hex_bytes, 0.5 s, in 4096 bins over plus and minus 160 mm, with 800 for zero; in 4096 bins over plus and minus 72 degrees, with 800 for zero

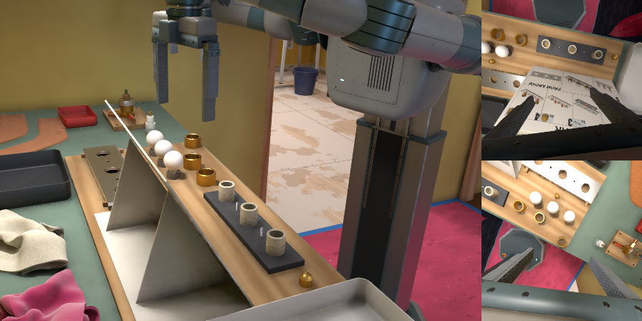R -137 264 1401, 0 100 0, -71 0 71, 128. L -96 267 893, 0 100 0, 71 0 -71, 128. Base. Camera 567, 2 39 92, 100 -4 0

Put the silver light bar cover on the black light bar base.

7FD81F80A8037FE8000008087ED7FC7FD80280000079D630675
